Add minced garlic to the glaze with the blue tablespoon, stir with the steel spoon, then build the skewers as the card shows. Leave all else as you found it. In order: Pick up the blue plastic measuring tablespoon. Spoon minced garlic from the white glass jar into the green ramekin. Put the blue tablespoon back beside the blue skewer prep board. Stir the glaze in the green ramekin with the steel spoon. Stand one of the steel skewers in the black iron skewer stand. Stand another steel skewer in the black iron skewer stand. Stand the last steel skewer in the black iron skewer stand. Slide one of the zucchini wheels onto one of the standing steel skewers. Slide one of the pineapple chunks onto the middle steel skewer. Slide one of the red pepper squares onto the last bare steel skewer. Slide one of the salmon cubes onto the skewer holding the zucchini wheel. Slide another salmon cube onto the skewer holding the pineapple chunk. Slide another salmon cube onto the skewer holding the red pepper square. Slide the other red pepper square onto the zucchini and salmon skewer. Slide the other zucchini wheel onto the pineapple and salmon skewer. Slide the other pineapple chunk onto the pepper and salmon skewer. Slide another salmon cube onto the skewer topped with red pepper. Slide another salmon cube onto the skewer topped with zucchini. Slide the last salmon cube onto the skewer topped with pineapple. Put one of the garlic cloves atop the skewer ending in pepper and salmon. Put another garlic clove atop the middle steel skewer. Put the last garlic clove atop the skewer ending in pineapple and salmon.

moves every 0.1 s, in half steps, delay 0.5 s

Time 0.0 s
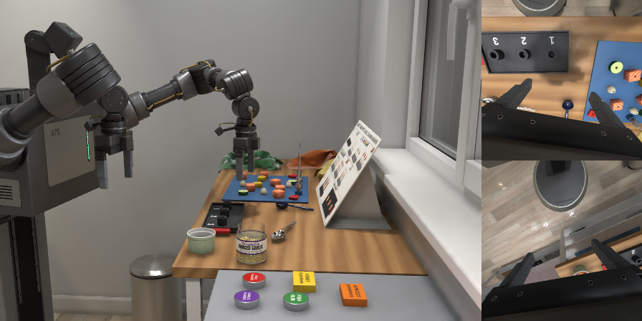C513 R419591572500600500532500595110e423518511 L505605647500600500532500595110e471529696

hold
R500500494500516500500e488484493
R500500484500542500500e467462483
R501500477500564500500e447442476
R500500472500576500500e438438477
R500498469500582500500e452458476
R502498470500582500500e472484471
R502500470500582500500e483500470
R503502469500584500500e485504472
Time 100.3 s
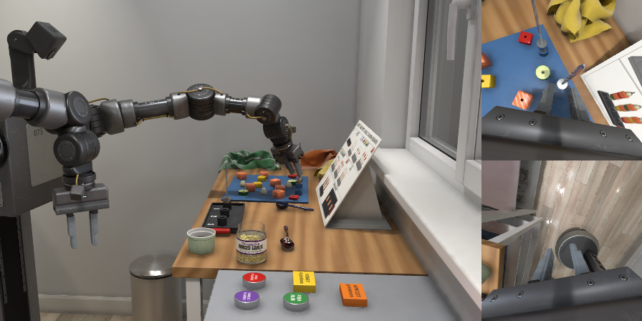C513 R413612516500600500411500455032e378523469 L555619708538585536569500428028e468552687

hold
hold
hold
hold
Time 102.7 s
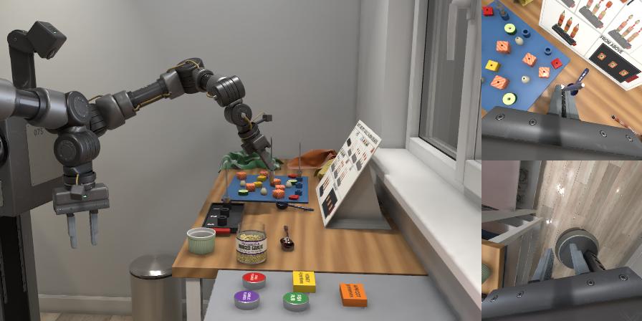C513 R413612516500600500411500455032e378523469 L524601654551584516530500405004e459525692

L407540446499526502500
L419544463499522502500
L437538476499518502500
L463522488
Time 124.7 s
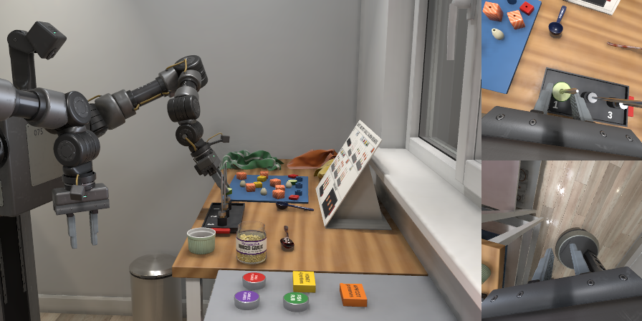C513 R413612516500600500411500455032e378523469 L490618641553585496492500400034e460528695

L500500500500500500514
hold
hold
L500494500
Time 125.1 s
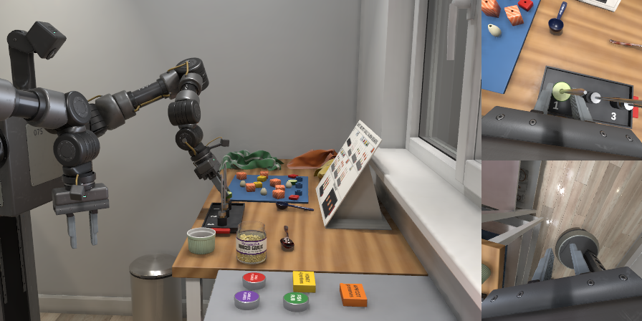C513 R413612516500600500411500455032e378523469 L490619641553585496492500400034e460528695

L500464500
L498428499
L498398499
L499386502e451432524
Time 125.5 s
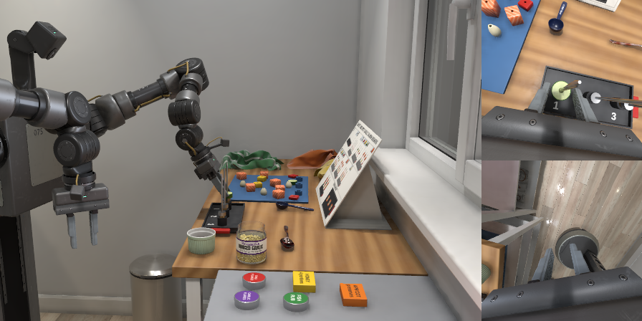C513 R413612516500600500411500455032e378523469 L490619641553585496492500400048e460528695

L502384510499498502500e446436530
L509398523500496503503e451452537
L522440558500492503500e464488556
L534486591499488504500e475524573
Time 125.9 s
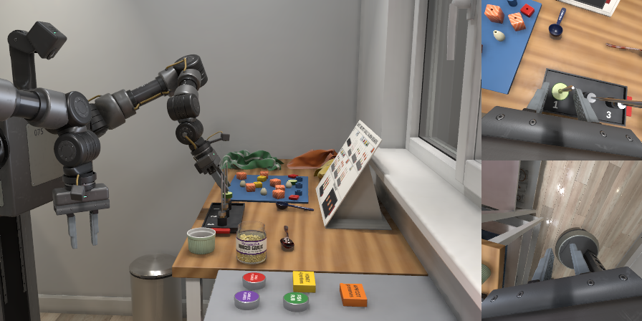C513 R413612516500600500411500455032e378523469 L490610641553585496492500400048e455520698

L538524610499486507495e483548580
L540542611499486507494e485554574
L538548605500486506500
L536546603500484506500
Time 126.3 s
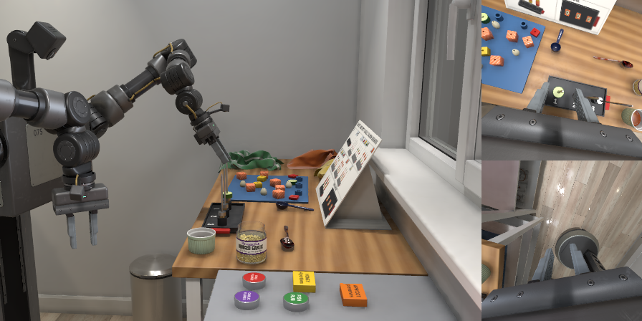C513 R413612516500600500411500455032e378523469 L491587645552585497494500400050e445511706

L535548605500484506500
L535548605499486504500
L536548606499486504500e482542540
L538548605500484506496
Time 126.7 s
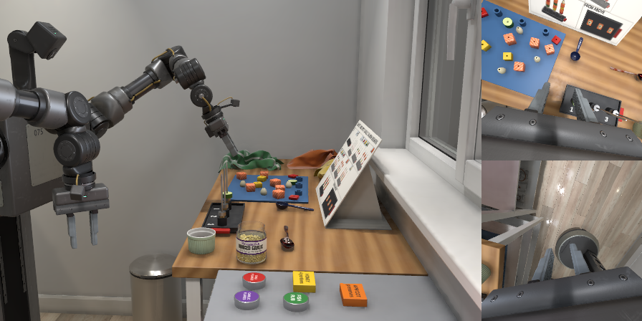C513 R413612516500600500411500455032e378523469 L499592666548588501503499400045e442522721

L536546600502486504500
L535550595502486504500e496550523
L529556571500490503500e503550515
L522560542e509548508
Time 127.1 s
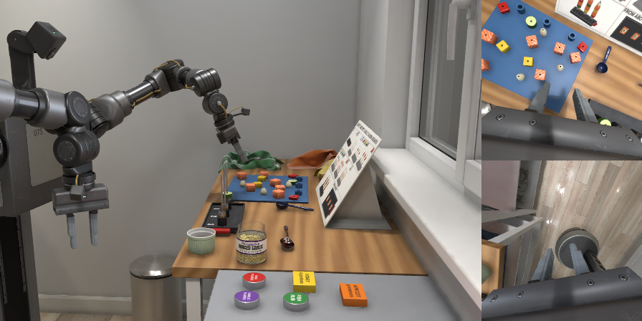C513 R413612516500600500411500455032e378523469 L506602688544590505514499401045e438533732

L513538516500498500500
L505514504
hold
hold
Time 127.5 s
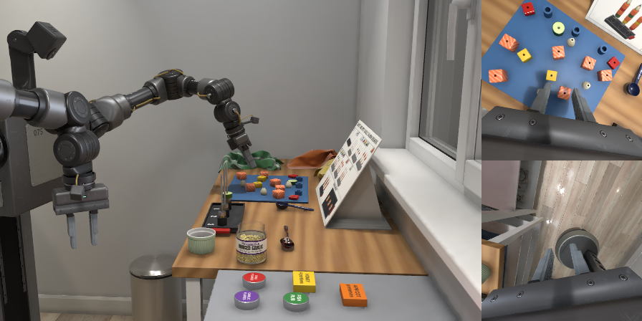C513 R413612516500600500411500455032e378523469 L514613708540591510524500403041e438542736

hold
hold
L506524500500498500500
L510548501e510530498
